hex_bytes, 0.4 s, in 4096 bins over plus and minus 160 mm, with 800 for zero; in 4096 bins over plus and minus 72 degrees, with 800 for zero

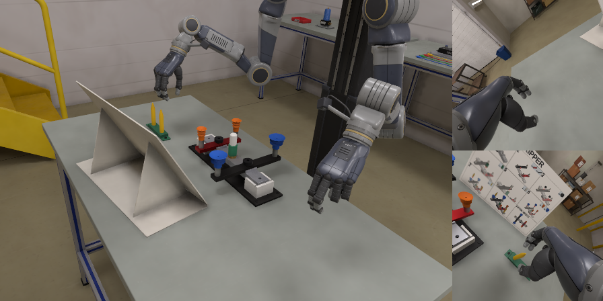R -168 473 1201, 4 100 1, -66 3 -75, 39, tips 15 19 124, 24 73 125, 6 74 126, -10 40 66, -21 39 59. L 233 471 629, 0 100 0, 68 0 73, 47, tips 15 -16 124, 23 -78 125, 7 -78 125, -10 -40 66, -22 -39 60. Base. Camera 635, 2 50 87, 100 -5 0

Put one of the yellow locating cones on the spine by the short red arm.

41D8968EC7D77F99039718008008008008008008008008008008008008008008008097FF7FE80080080081C800800800800800800800800800800800800800800800800800800
